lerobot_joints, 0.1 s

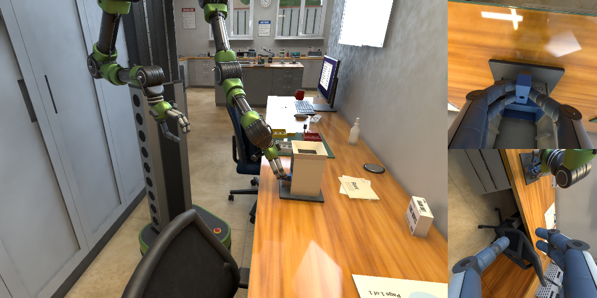R joints -3 -46 140 0 -85 -11, 301 -194 267, 74 16 -66, 63 18 75, 42, tips 0 -30 145, 12 29 147, -12 29 147. L joints -28 24 42 -38 -90 -12, 575 98 73, 44 19 -88, -52 85 -7, 13, tips 0 16 144, 12 -15 145, -12 -15 146. Torso joints 798. Base. Camera 1010 -729 600, -62 67 -41, 74 67 -1
{"right_j1.pos": -2.7, "right_j2.pos": -46.0, "right_j3.pos": 139.8, "right_j4.pos": 0.0, "right_j5.pos": -84.7, "right_j6.pos": -11.3, "right_grip.pos": 34, "right_thumb_x.pos": 0.0, "right_thumb_y.pos": -30.3, "right_thumb_z.pos": 145.2, "right_index_x.pos": 11.5, "right_index_y.pos": 29.0, "right_index_z.pos": 146.7, "right_middle_x.pos": -11.5, "right_middle_y.pos": 29.0, "right_middle_z.pos": 146.7, "left_j1.pos": -27.6, "left_j2.pos": 24.3, "left_j3.pos": 42.4, "left_j4.pos": -38.3, "left_j5.pos": -90.4, "left_j6.pos": -11.8, "left_grip.pos": 11, "left_thumb_x.pos": 0.0, "left_thumb_y.pos": 15.7, "left_thumb_z.pos": 144.0, "left_index_x.pos": 11.5, "left_index_y.pos": -14.7, "left_index_z.pos": 145.4, "left_middle_x.pos": -11.5, "left_middle_y.pos": -15.2, "left_middle_z.pos": 145.6, "t1.pos": 798.4, "forward.pos": 0.0, "left.pos": 0.0, "turn_left.pos": 0.0}

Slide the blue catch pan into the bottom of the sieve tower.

{"right_j1.pos": -2.6, "right_j2.pos": -46.0, "right_j3.pos": 139.8, "right_j4.pos": 0.0, "right_j5.pos": -84.8, "right_j6.pos": -11.3, "right_grip.pos": 34, "right_thumb_x.pos": 0.0, "right_thumb_y.pos": -30.3, "right_thumb_z.pos": 146.0, "right_index_x.pos": 11.5, "right_index_y.pos": 29.5, "right_index_z.pos": 146.5, "right_middle_x.pos": -11.5, "right_middle_y.pos": 29.5, "right_middle_z.pos": 146.5, "left_j1.pos": -27.2, "left_j2.pos": 24.7, "left_j3.pos": 41.7, "left_j4.pos": -38.4, "left_j5.pos": -89.9, "left_j6.pos": -11.9, "left_grip.pos": 0, "left_thumb_x.pos": 0.0, "left_thumb_y.pos": -7.6, "left_thumb_z.pos": 132.9, "left_index_x.pos": 11.5, "left_index_y.pos": 8.0, "left_index_z.pos": 133.7, "left_middle_x.pos": -11.5, "left_middle_y.pos": 7.2, "left_middle_z.pos": 134.9, "t1.pos": 798.4, "forward.pos": 0.0, "left.pos": 0.0, "turn_left.pos": 0.0}
